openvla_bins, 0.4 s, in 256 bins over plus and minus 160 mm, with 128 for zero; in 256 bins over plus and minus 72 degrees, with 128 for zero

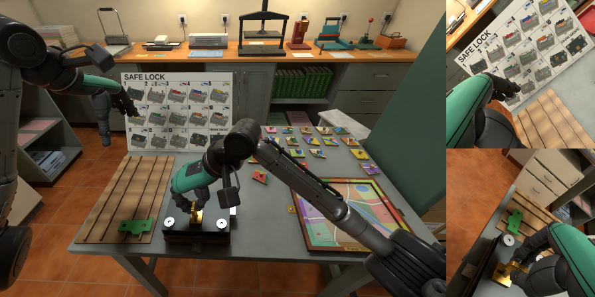R -68 135 435, 2 76 65, -100 -4 7, 2, tips 15 38 124, 23 55 126, 6 56 125, -10 42 56, -22 42 51. L -235 -54 430, 1 76 65, -11 65 -75, 96, tips 15 12 123, 21 -106 124, 4 -106 125, -13 -107 122, -28 -104 102. Base. Head 6 34. Camera 1305, -1 -76 -66

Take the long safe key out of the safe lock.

128 121 123 128 128 128 0 128 128 128 128 128 128 128 128 128 128 128 128 128 128 128 128 128 128 128 128 128 255 128 128 128 128 128 128 128 128 128 128 128 128 128 128 128 128 128 128 128 128
